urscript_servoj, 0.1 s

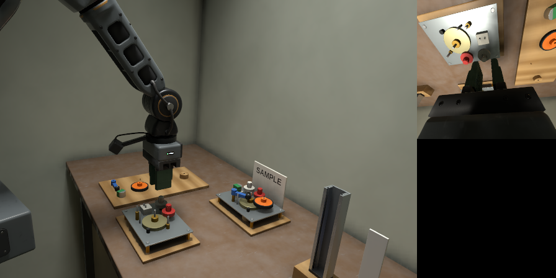R joints 17 30 115 0 36 -2, 453 -121 104, 0 0 -100, 27 96 0, 21. Torso joints 528. Base. Camera 22 -636 422, 72 62 -30, 67 -74 6
servoj([0.2980, 0.5211, 2.0021, 0.0019, 0.6200, -0.0306])
rq_move(199)
set_torso([0.528])
set_base([0.000, 0.000, 0.0000])

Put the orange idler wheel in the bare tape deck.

servoj([0.2250, 0.4957, 1.9949, 0.0016, 0.6532, 0.0428])
